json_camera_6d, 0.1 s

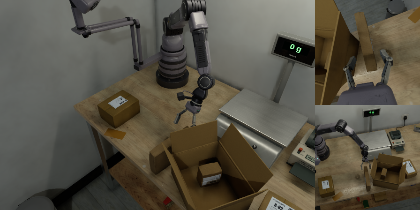R 101 86 938, -41 87 28, -63 -50 59, 65. Camera 851, -3 -75 -66
{"arm": {"position": [0.101, 0.086, 0.938], "rotation": [-0.652, -0.068, -0.755, -0.635, -0.495, 0.593], "gripper": 0.065}}

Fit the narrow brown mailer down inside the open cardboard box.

{"arm": {"position": [0.098, 0.095, 0.940], "rotation": [-0.652, -0.068, -0.755, -0.635, -0.494, 0.593], "gripper": 0.065}}
